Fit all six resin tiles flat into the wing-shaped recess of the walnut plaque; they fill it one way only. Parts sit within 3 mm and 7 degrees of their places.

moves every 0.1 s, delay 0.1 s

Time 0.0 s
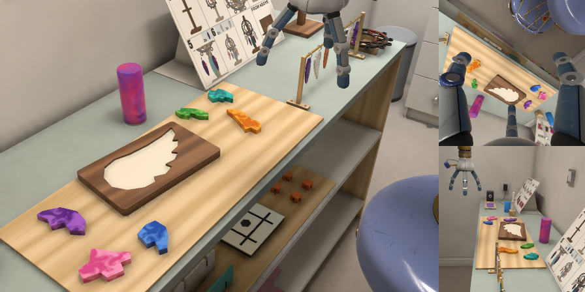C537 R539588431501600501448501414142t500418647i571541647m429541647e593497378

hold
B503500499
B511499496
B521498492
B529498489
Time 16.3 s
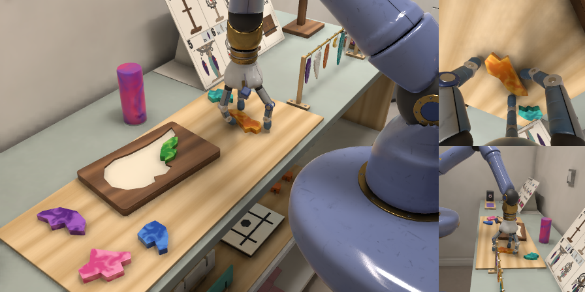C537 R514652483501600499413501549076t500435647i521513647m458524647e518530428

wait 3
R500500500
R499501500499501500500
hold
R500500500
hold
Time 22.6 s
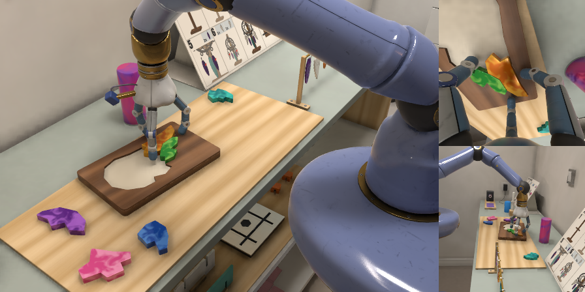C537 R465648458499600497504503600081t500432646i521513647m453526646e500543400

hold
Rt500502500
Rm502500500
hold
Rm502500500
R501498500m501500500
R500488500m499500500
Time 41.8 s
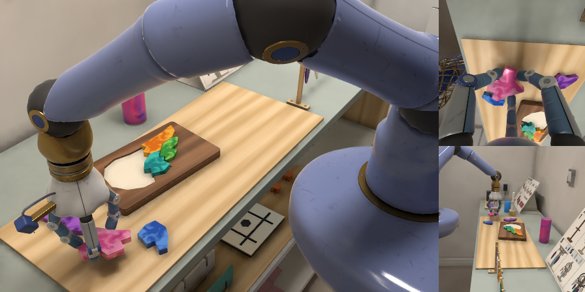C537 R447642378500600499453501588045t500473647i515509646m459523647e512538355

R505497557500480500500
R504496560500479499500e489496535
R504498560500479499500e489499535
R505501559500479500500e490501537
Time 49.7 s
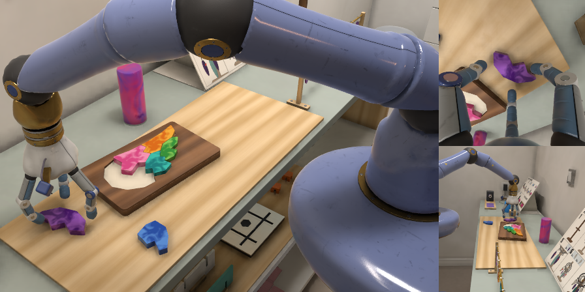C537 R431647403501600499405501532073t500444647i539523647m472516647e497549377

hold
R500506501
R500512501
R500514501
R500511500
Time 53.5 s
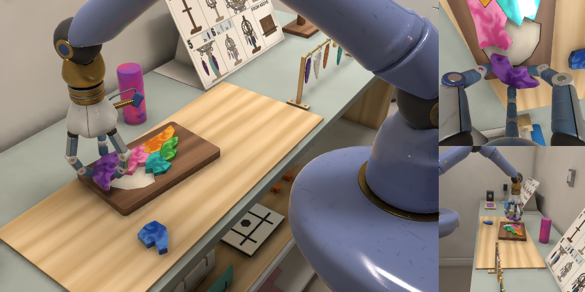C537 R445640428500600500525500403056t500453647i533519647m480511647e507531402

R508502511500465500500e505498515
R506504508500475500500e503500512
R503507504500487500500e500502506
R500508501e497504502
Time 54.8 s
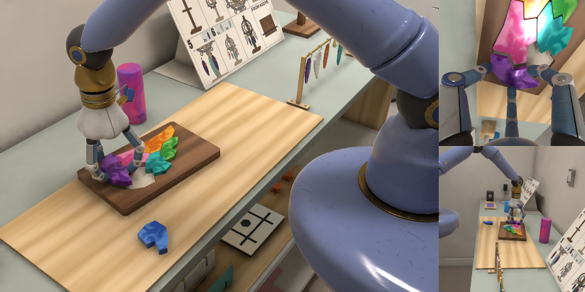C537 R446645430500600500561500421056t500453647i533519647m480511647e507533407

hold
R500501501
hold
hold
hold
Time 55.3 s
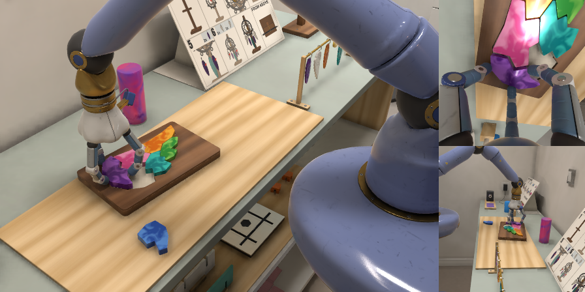C537 R446647430500600500561500421056t500453647i533519647m480511647e506534408

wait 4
R501499500500501500500
hold
R501501500
R500503500
hold
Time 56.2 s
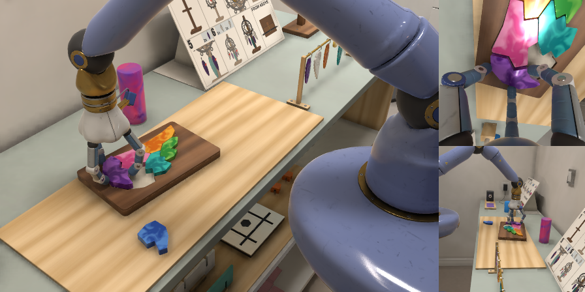C537 R446647430500600500560500420056t500453647i533519647m480511647e507534407

hold
hold
R500499500
R500498500
R500499500
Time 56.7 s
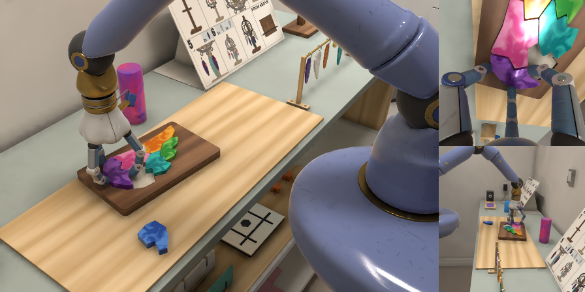C537 R446648430500600500560500420056t500453647i534519647m480511647e506534408

R501501500
hold
hold
hold
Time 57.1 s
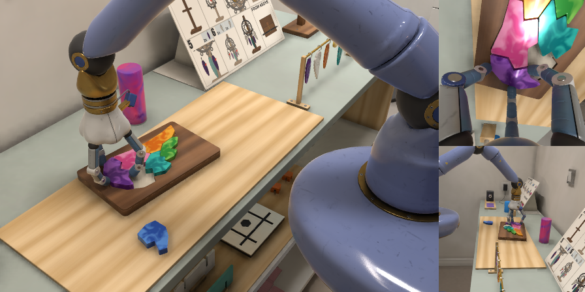C537 R446648430500600500560500420056t500453647i534519647m480511647e506534408

R500499500
hold
R499500501
R500501501
R500501501
hold
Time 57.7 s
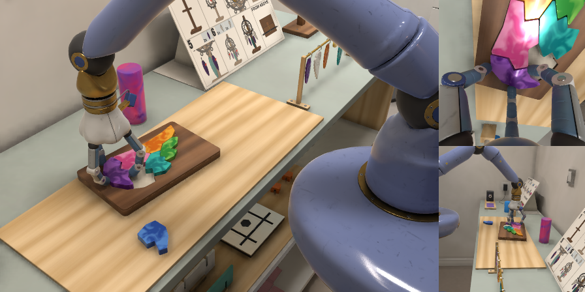C537 R446648431500600500560500420056t500453647i534519647m480511647e506534408

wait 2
Rt500490500i508505500m495503500
Rt500485499i513507499m492505500
Rt500482498i513508499m490506499
Rt500496500i506503500m495503500
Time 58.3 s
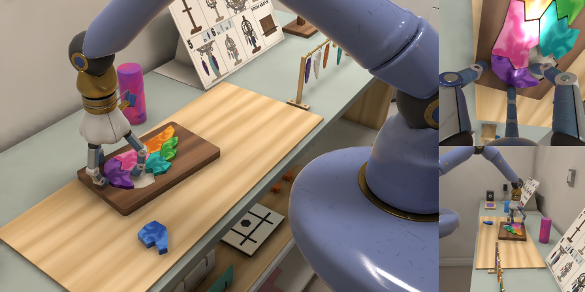C537 R446648431500600500560500420073t500443646i541524646m476514647e506534408

Rt500506500i497499500m501500500
Rt500510501i494497500m503498500
Rm503498500
Ri497498500
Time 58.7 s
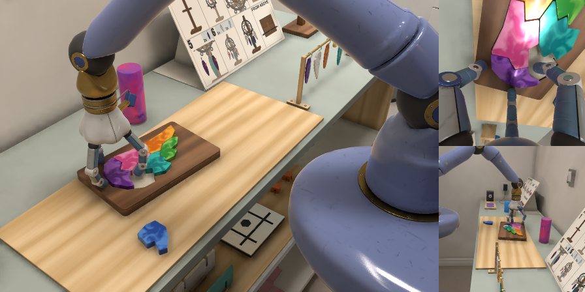C537 R446648431500600500560500420072t500446646i541524646m474515647e506534408

hold
hold
R500487500
R501475499
R506478489500504500500
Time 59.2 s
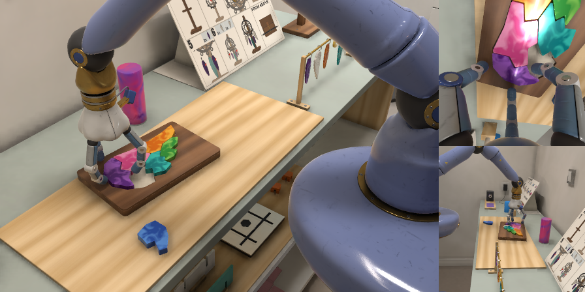C537 R446645431500600500560500420068t500447647i539523646m475514647e507533408

R513489477500509500500
R521496462500514500500
R528497452500517500500e515478467
R532498447500519499500
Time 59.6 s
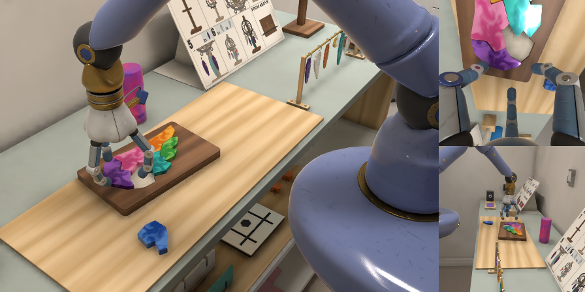C537 R453640419499600500547501412068t500447647i539523646m475514647e512526402

R533499448500519499500
R528506458500515499500
R521513468500511499500
R511516483500506499500
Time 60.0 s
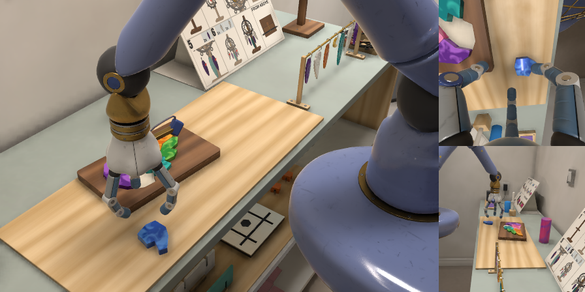C537 R466641400499600501525501403068t500447647i539523646m475514647e519518389

R504513494
R501507499
hold
hold
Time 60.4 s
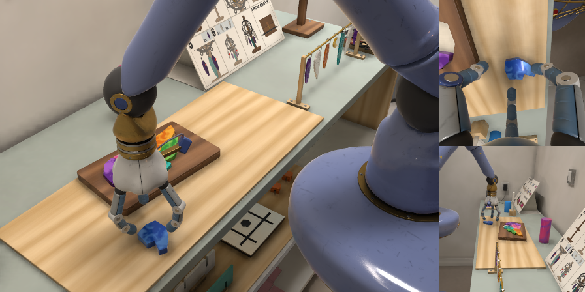C537 R468646396500600501521501402068t500447647i539523646m475514647e517519386

hold
Rt500521500i509505500m497502500
hold
Rt500520500
Rt500510500
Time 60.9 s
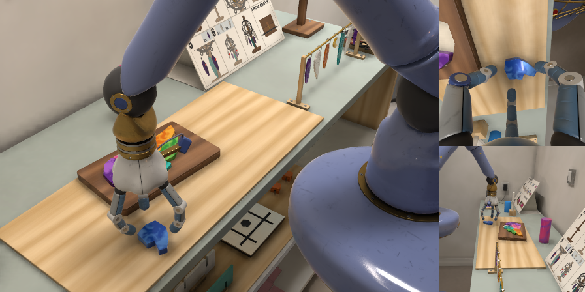C537 R468646396500600501521501402063t500465647i546527646m473515647e517519386

Rt500505500
hold
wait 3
R499509502
R499517503
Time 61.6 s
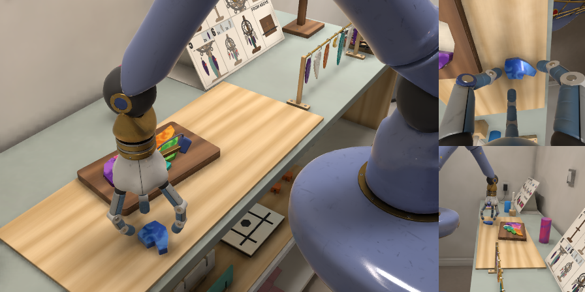C537 R468646396500600501521501402061t500472647i548528646m472516647e517519386

R499518503
R500512502
R501506500
hold
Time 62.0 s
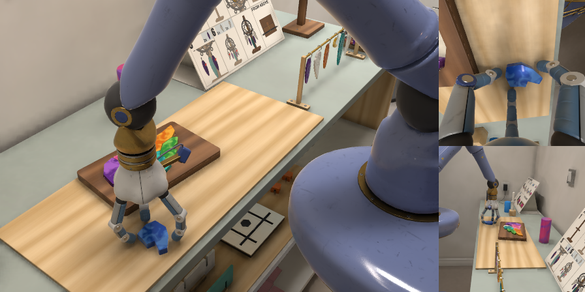C537 R467652398500600501521501402061t500472647i548528646m472516647e513523387

hold
R500500500
Rt500507500i493496501m508496500
hold
Rm507496500
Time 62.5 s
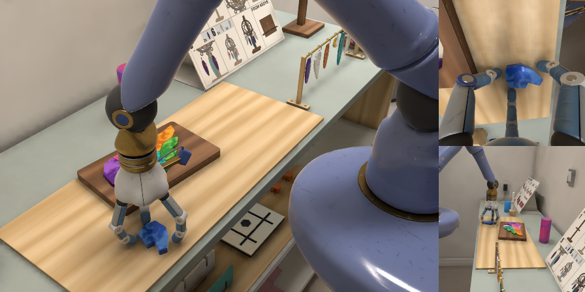C537 R467653397500600501521501402059t500473647i547527646m473515647e513523387

Ri497498500
Rt500502499i497499499m503498499
Ri496498499m504498499
Rt500503498i494497498m505497498
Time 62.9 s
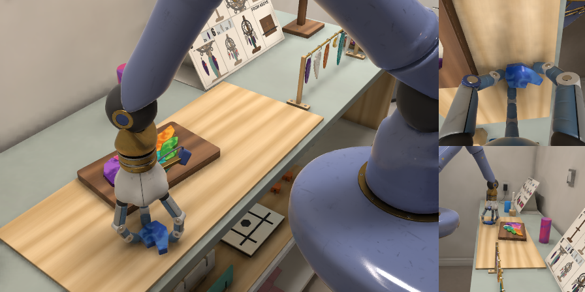C537 R467653397500600501521501402047t500478647i542524647m479512647e513523387

Rt500504499m506497498
Ri493496499m507497498
Rt500505499m508497497
hold
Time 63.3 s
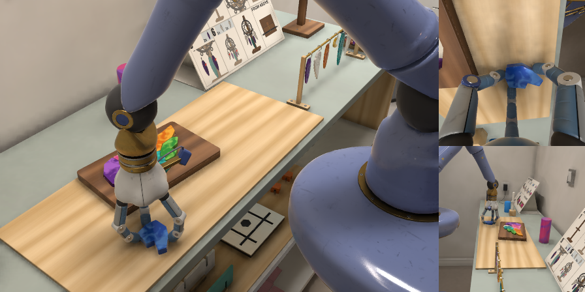C537 R467653397500600501521501402045t500479647i541524646m479511647e513523387

hold
R500484500
R500469500500502500500e517483494
R500469503500510500500
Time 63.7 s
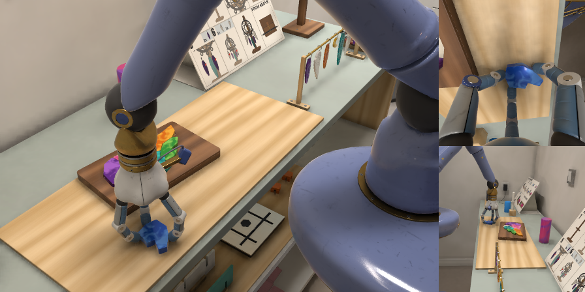C537 R467649397500600501521501402045t500479647i541524646m480512647e517520386

R499479505500520499500
R498490510499532498500
R499497512499541498500
R499500514499546498500
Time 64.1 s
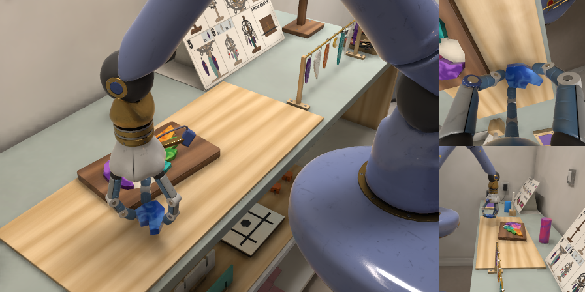C537 R468641400502600500486500401045t500479647i541524646m480512647e519518385

R498501515499547499500e494506495
R498501515499546499500e495506495
R499500515498546499500e496505496
R499499515498546500500
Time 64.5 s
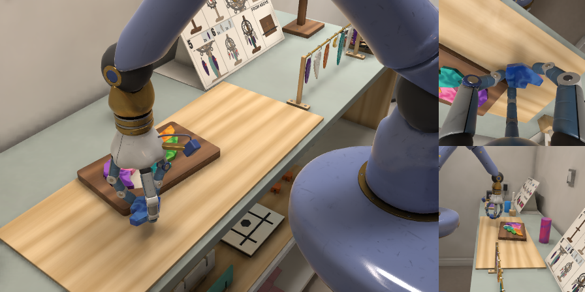C537 R468641404503600497432500426045t500479647i541524646m480512647e517520383

R499500515499546501500
R499501514499547501500
R500500515498547501500
R500500515498547501500e496504494
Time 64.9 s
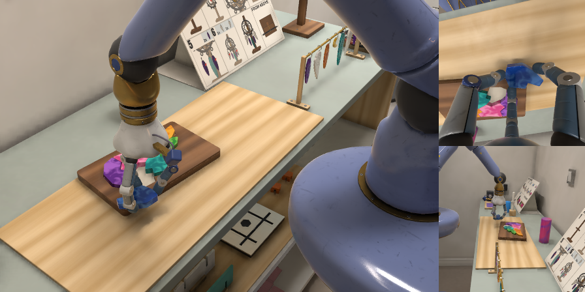C537 R467642409498600494400498495045t500479647i541524646m480512647e516522382

R499500514499546501500
R498500513499546501500
R499500514499546502500
R499499514500546502500e497506487
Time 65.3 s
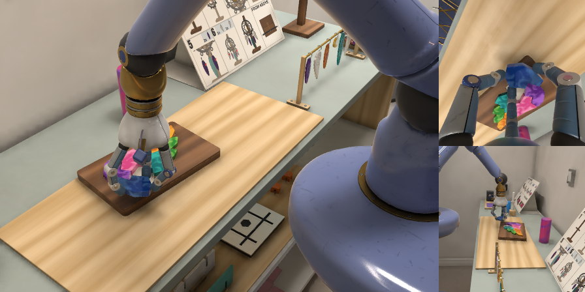C537 R466642414494600494415497552045t500479647i541524646m480512647e514523380

R499499513500547502500e496509484
R498499513501547502500
R498500514501545502500
R499502511501537502500
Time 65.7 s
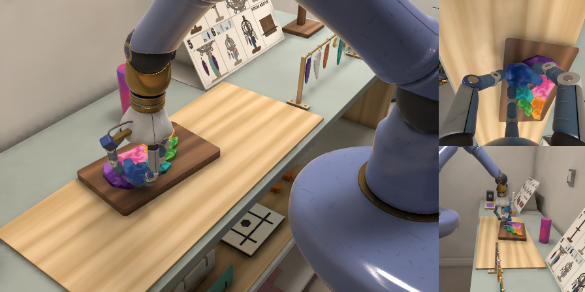C537 R464641419489599501467496594045t500479647i541524646m480512647e513526374

R500505507501527501500
R500507504501514500500
R500508501500505500500
R500506500
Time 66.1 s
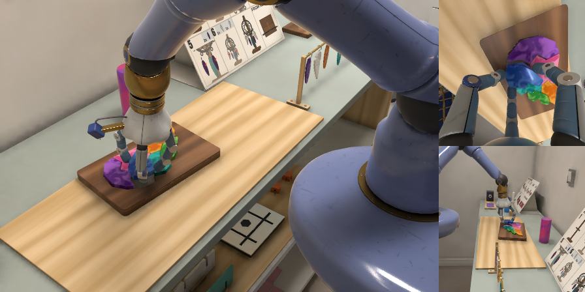C537 R463643423489599506507495600045t500479647i541524646m480512647e510531370

hold
hold
hold
R501500499500499500500
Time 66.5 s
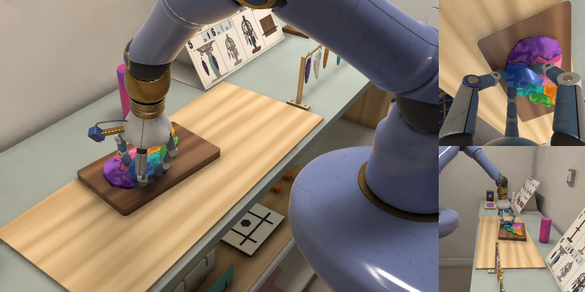C537 R463645423489599506508495600045t500479647i541524646m480512647e509531371

R502501499
R502504499500499500500
R501506500
R499504501500501500500
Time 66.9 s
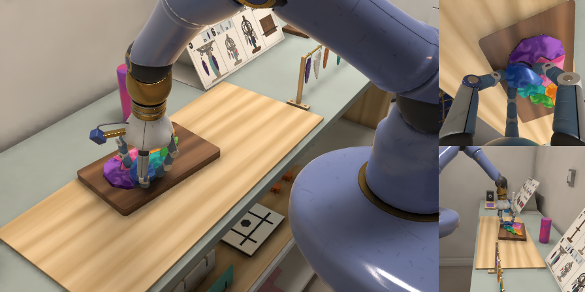C537 R463647423489599506507495600045t500479647i541524646m480512647e509532371

R498501501
R499500500500501500500
hold
hold
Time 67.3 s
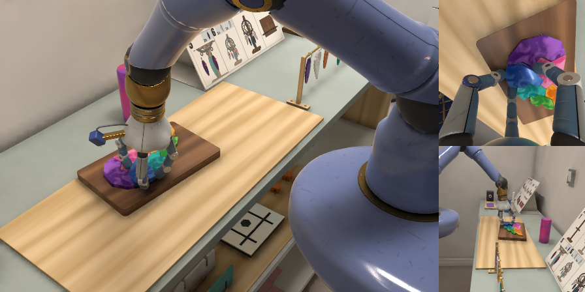C537 R463647423489599506508495600045t500479647i541524646m480512647e509532371

R500499500500501500500
hold
R500501501
R499503501
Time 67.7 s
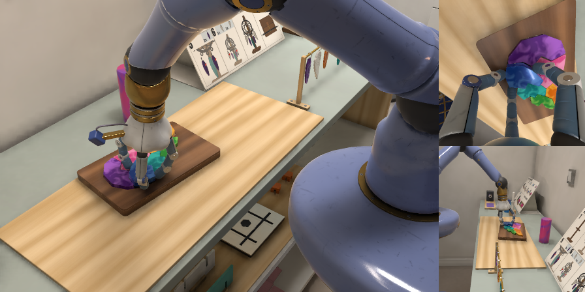C537 R463647423489599506509495599045t500479647i541524646m480512647e509532371

hold
hold
hold
Rt500487500i508505500m492505500
Rt500487499i513507500m491505500
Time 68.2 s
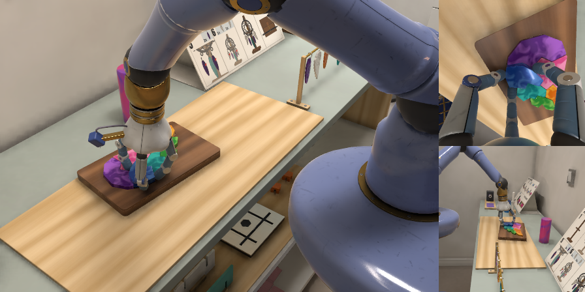C537 R463648423489599506509495599045t500479647i541524646m480512647e508533371

Rt500487498i516509498m491505499
Rt500497500i505503500m496502500
Rt500503501i496498500m501500500
Rt500505501i493496501
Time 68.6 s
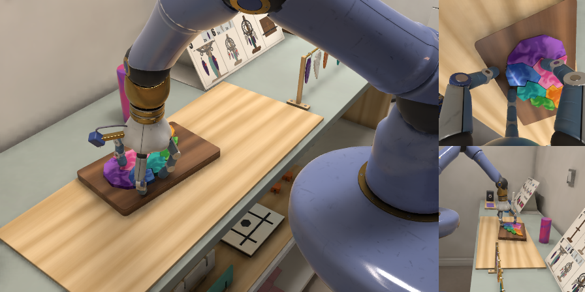C537 R463648423489599506509495599069t500467646i554531646m472516646e508533371

Rm502499500
Rt500502500
hold
hold
R501487500t500487500i488493500m490505500e505496495
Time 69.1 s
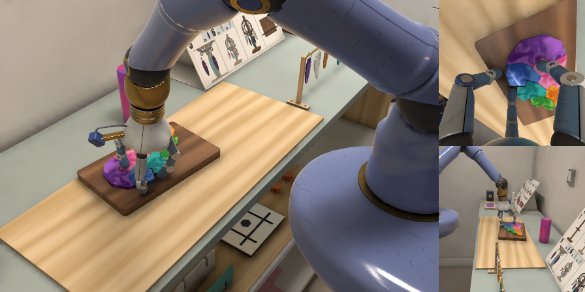C537 R463648423489599506509495599060t500471647i548528646m474515646e508533371

R501475502t500481500i493496500m485508500e510490494
R502468507499500499500t500478500i500500501m482510500e510488499
R504467513498500497500t500481500i510506500m483510500
R505456520496500495500t500486500i511506500m486508500
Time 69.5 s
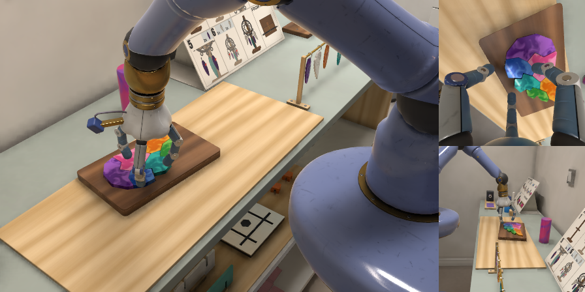C537 R463639424489599506509495599076t500454647i541524647m461522647e511530370

R506446525495501493500
R506451524496501493500
R505465517497500495500
R503482508499500497500
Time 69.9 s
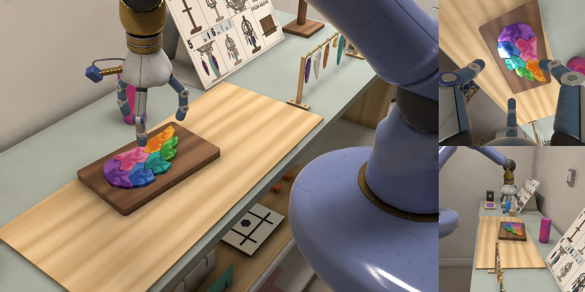C537 R466620433497600500509500600103t500441647i551529647m448530647e515524376

R501494503
R500500501500500499500
hold
hold
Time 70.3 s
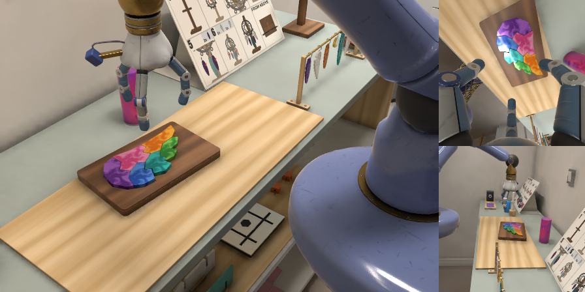C537 R466615435500600499509501600104t500440647i552530647m448530647e515523378

hold
hold
hold
hold
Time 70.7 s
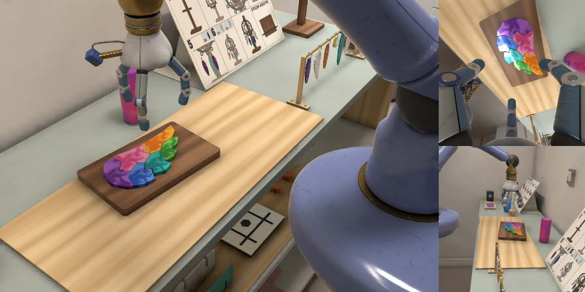C537 R467615435500600499509501600104t500440647i552530647m448530647e515523378

hold
hold
hold
hold
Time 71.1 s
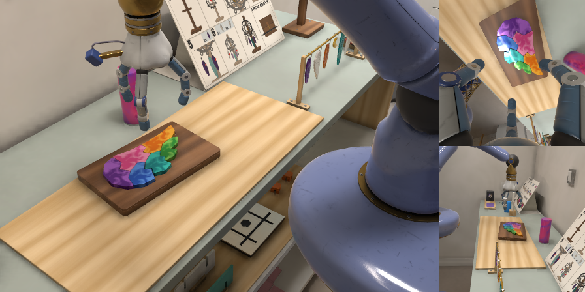C537 R467615435500600499509501600104t500440647i552530647m448530647e515523378

done
